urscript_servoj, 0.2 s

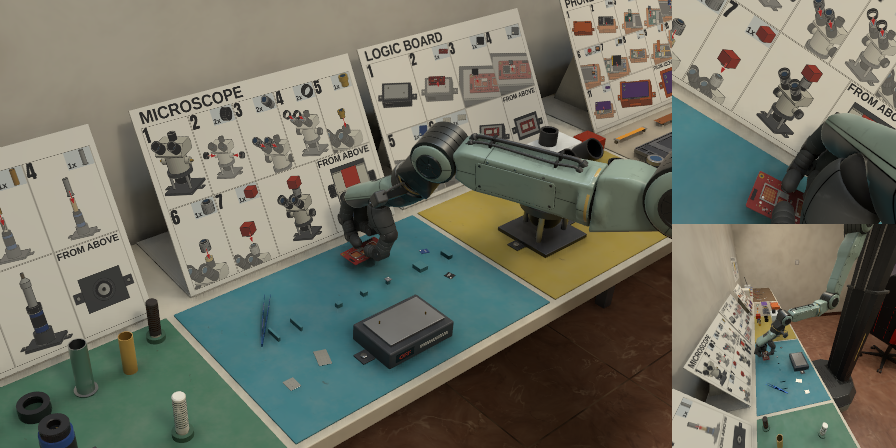R joints -14 10 79 -12 -53 27, 642 128 20, 1 8 -100, 99 -13 0, 3, tips 22 40 128, 24 72 130, 8 53 81, -13 50 72. Torso joints 755. Camera -154 936 790, 62 -58 -53, -68 -74 1
servoj([-0.2407, 0.1759, 1.3714, -0.2016, -0.9262, 0.4680])
rq_move(248)
set_thumb([0.022, 0.040, 0.128])
set_index([0.024, 0.072, 0.130])
set_middle([0.008, 0.053, 0.081])
set_ring([-0.013, 0.050, 0.072])
set_torso([0.755])

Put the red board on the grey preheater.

servoj([-0.2594, 0.1516, 1.4216, -0.2112, -0.9549, 0.4843])
rq_move(254)
set_thumb([0.022, 0.042, 0.127])
set_index([0.024, 0.070, 0.129])
set_middle([0.008, 0.052, 0.081])
set_ring([-0.013, 0.049, 0.072])
